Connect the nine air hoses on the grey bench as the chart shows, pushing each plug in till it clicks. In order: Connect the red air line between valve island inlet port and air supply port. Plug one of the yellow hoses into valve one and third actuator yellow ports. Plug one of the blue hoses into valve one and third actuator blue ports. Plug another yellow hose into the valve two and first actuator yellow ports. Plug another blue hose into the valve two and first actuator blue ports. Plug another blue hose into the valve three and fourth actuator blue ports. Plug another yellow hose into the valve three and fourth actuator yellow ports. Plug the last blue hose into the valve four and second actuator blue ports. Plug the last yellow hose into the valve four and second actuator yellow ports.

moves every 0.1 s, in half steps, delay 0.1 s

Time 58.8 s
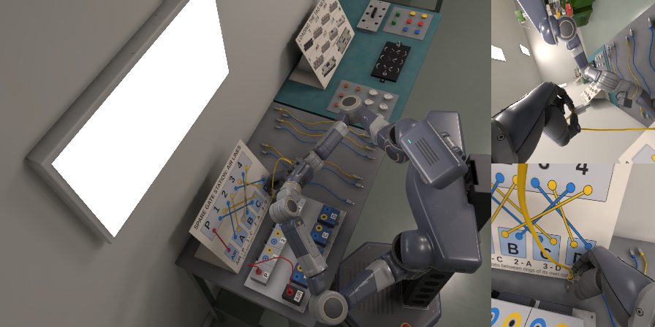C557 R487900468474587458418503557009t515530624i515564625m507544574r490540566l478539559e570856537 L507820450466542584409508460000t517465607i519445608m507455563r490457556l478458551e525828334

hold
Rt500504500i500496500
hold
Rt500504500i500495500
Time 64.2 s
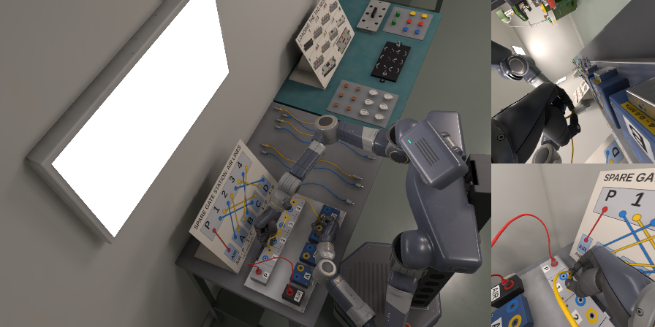C557 R480887410510577436401500485000t516535624i516557625m507544565r490542559l478541553e544855513 L528885432452525584414505449000t517465607i519445608m507455563r490457556l478458551e570879313

R502504500 L502512500498500500500
hold
hold
L502500500
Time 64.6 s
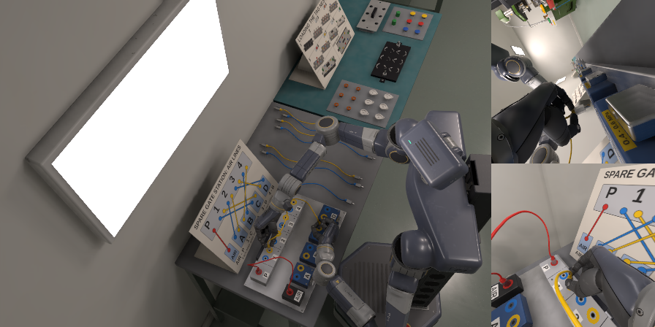C557 R480888409509576436401499485000t516535624i516557625m507544565r490542559l478541553e544857513 L528889431452525584414504449000t517465607i519445608m507455563r490457556l478458551e571880313

hold
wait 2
R502500500 L502500500
R502504500502500500500 L502504500502500500500
R504508501 L502508500
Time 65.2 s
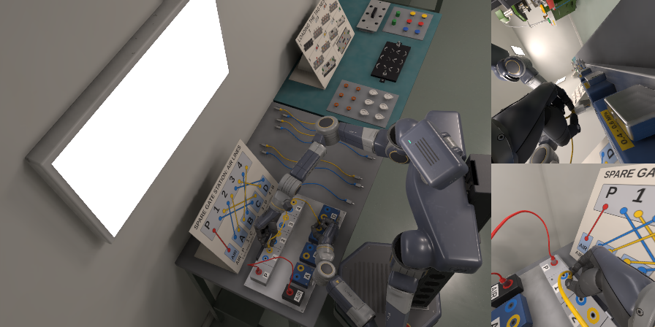C557 R480888409509576436401499485000t516535624i516557625m507544565r490542559l478541553e544857513 L528889431452525584414504449000t517465607i519445608m507455563r490457556l478458551e571880313

R504510501e498498500 L502510500
R504514501 L500512500
R502520502 L498514498
R502522502t499507498 L496516497t502491496i502508496
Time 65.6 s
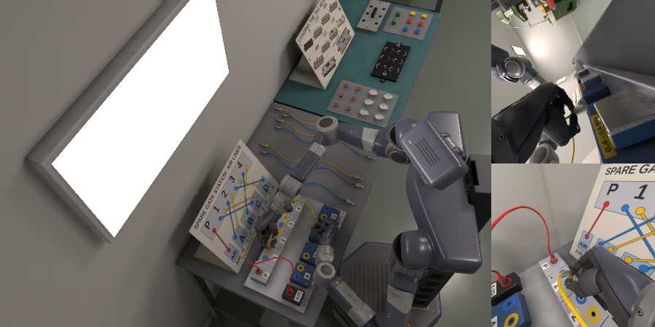C557 R480890409509577436401499485000t517535624i516557625m507544565r490542559l478541553e544857513 L528891431452524584414505450000t516465606i519445608m507455563r490457556l478458551e572881314

R502522502t499508497i501493498r500501499 L496516497t502490495i502509495
R502518502t498509497i501492498m500500499r500501498l500500499 L496512497t502489495i502511494
Rt498510497i501490497m500501498 Lt502488493i502512492
Rt498511496i501489496 Lt502487492i502514491
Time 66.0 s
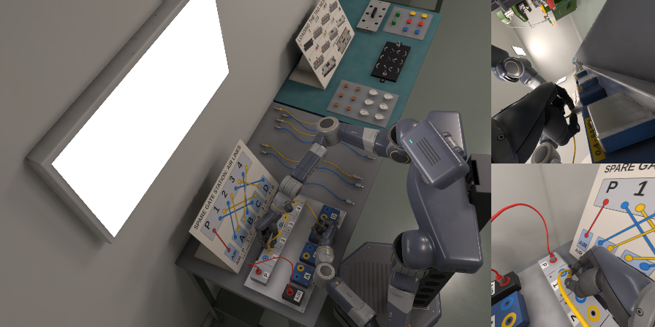C557 R480892410509576436401498485000t517536624i517557625m507544565r490542558l478541552e544858513 L528892431452524584414505450000t517464606i520444608m507455563r490457556l478458551e573882315

Ri501488496r500501499 Lt503486492
Rl500501499
R504520499 L496510497
R504524499
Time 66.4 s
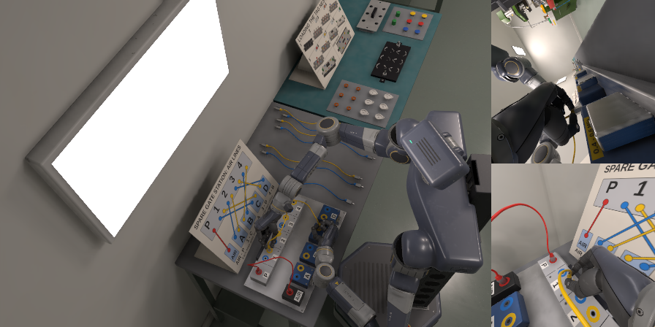C557 R480892410508576436401498485000t517536624i516557625m507545563r490543556l478542551e544858513 L528892431452524584414505450000t516464606i519444608m507455563r490457556l478458551e573882315

R506528499 L495510495
R506530501t499508498i502491497
Rt499506499i501493498m500499501r500499501l501499501 L493514495
R504522499t499505499m499499502r500499502l501499502 L495518495
